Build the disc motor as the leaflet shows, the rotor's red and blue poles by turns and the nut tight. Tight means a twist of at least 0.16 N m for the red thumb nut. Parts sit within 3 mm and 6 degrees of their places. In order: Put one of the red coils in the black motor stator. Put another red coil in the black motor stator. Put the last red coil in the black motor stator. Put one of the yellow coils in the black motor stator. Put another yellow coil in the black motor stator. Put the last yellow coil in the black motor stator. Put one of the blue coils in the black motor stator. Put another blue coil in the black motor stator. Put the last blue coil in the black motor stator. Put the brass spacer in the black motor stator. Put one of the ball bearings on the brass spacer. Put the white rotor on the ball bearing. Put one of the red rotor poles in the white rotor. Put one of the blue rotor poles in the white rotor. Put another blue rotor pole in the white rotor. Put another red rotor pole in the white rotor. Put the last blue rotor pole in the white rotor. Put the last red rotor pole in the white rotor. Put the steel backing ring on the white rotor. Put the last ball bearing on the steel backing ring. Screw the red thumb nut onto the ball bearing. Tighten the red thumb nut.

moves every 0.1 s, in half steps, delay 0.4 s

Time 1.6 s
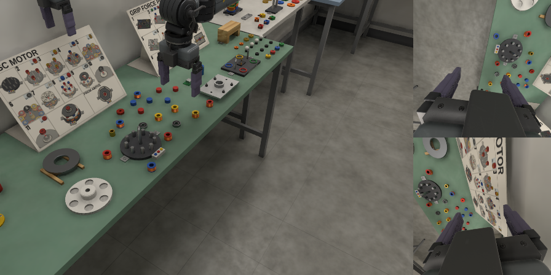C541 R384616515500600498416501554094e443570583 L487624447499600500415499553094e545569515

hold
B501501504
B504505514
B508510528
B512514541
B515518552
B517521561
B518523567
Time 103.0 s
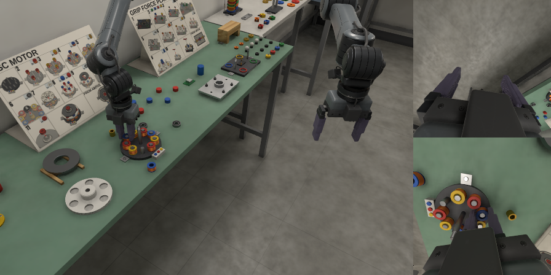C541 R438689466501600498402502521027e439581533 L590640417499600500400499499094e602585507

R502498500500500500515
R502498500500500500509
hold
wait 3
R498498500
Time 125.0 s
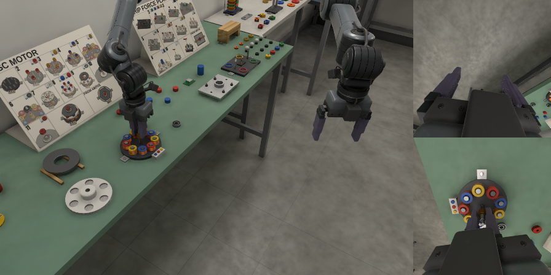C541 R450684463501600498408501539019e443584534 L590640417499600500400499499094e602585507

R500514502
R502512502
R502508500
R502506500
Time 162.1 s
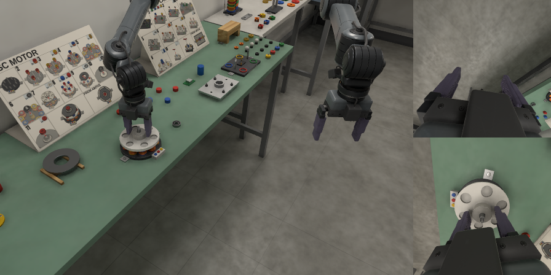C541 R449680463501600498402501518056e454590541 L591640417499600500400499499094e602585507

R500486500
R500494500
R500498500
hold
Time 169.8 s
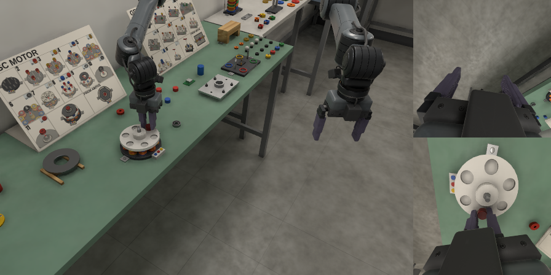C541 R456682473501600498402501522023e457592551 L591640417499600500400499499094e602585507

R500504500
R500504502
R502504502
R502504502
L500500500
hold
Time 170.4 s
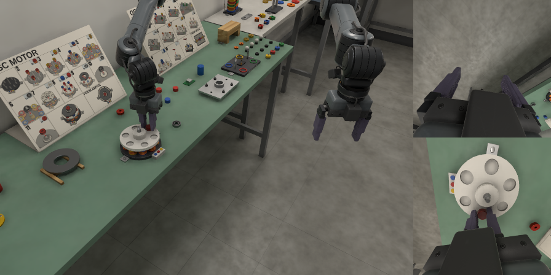C541 R456683473501600498402501522023e457592551 L591640417499600500400499499094e602585507

hold
R500502502
R500502500500500500514
R500500500500500500507
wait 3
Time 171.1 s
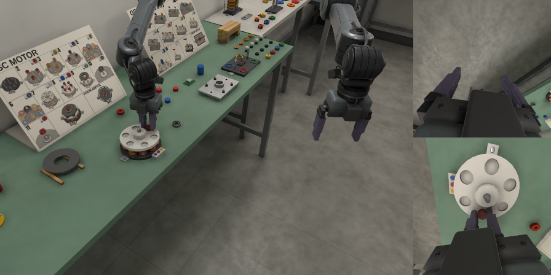C541 R456683473501600498402501522023e457592551 L590640417499600500400499499094e602585507

R500492500
R500482502
R500476502
R502474500
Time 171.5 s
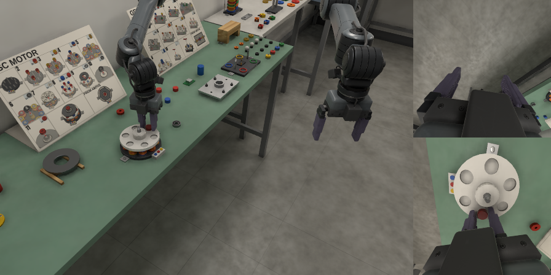C541 R456683473501600498402501522030e457592551 L590640417499600500400499499094e602585507

R500480498
R500486498
hold
hold
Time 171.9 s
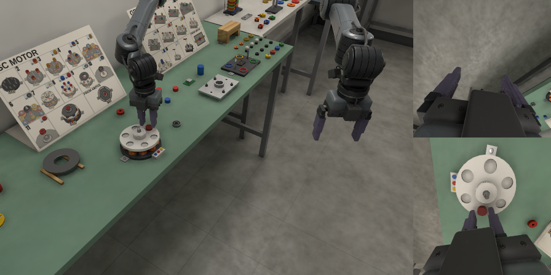C541 R456678473501600498402501522030e459593552 L590640417499600500400499499094e602585507

R500500500
hold
R498500502
R493500512500498500500
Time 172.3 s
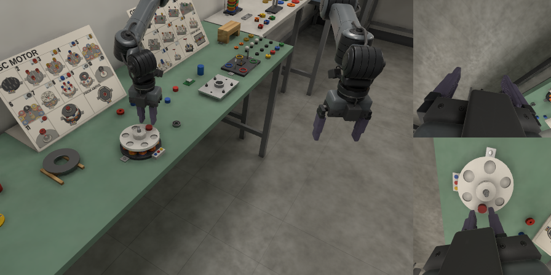C541 R456676473501600498402501522030e460593552 L590640417499600500400499499094e602585507

R488500527500494500508
R481500543500492500500
R475502554502490500500
R470502564502486500500
R466500570500486500500
R467502574500486500500
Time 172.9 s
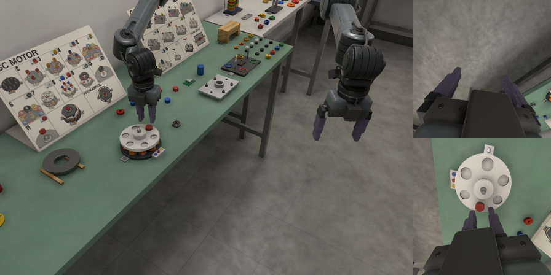C541 R454676477501600498402501519030e458592557 L590640417499600500400499499094e602585507

R467502574500486500500
R467500574500486500500
R465500576500486500500
R465500574500486500500
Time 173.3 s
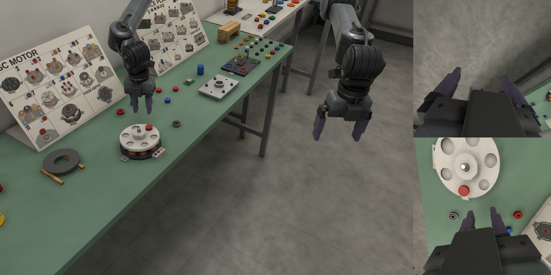C541 R447676492501600499400501509038e453588570 L590640417499600500400499499094e602585507

R466500572500484500500
R466504566500486500500
R470512560500488500500
R480528539500492500500
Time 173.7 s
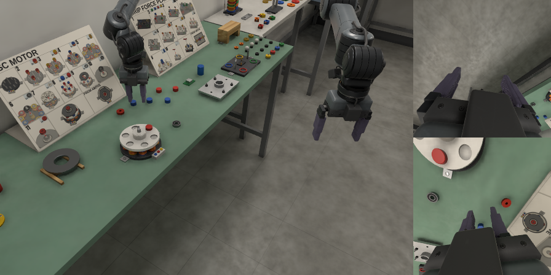C541 R440677509501600499400501498038e447580583 L590640417499600500400499499094e602585507

R493540518
R498538504
R498528502500500500500
R500514502
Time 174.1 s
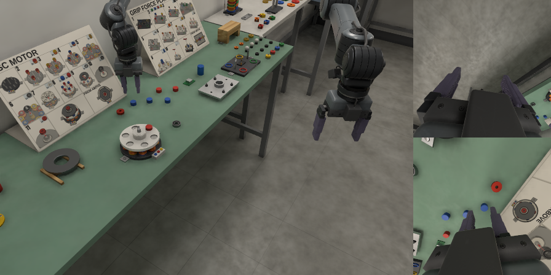C541 R433679523501600499401501488038e443573590 L590640417499600500400499499094e602585507

hold
hold
hold
R500504500
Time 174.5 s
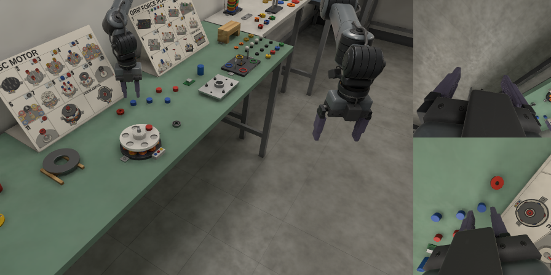C541 R432686524501600499401501487038e443575589 L590640417499600500400499499094e602585507

R502512502
R502518502
R502522502
R500520500
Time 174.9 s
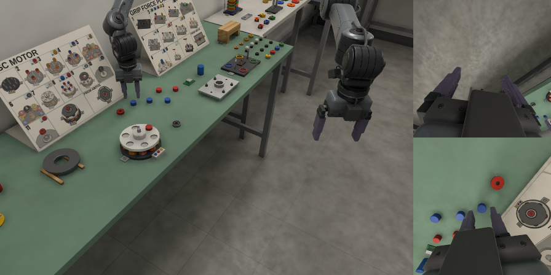C541 R432686524501600499401501487038e444575588 L590640417499600500400499499094e602585507

R500518500
R502516500
R502510502
R500504502
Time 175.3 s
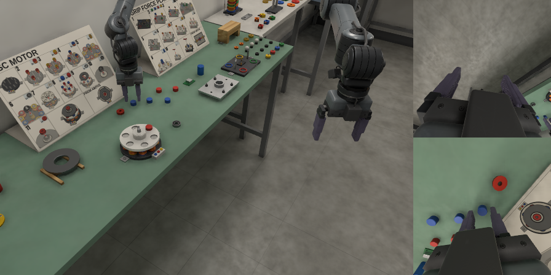C541 R433691524501600499401501487038e444576587 L590640417499600500400499499094e602585507

hold
hold
R500500500500500500481
hold
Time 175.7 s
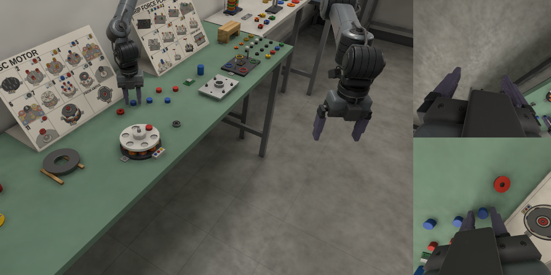C541 R433693525501600499401501487038e444577586 L590640417499600500400499499094e602585507

hold
hold
hold
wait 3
R500488500500500500495
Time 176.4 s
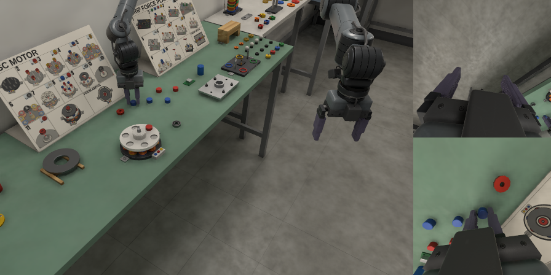C541 R433693525501600499401501487023e444577586 L590640417499600500400499499094e602585507

R498472498
R498454496
R503442488
R512450463
R518464437
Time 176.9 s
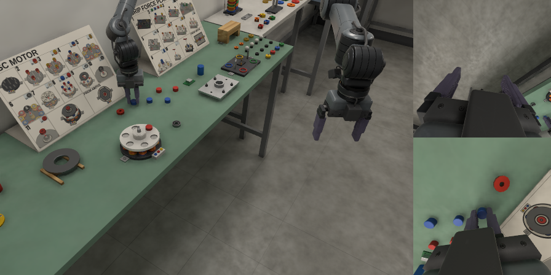C541 R433690525501600499401501487023e444576587 L591640417499600500400499499094e602585507

R519472419
R517476415
R517484419
R519492421
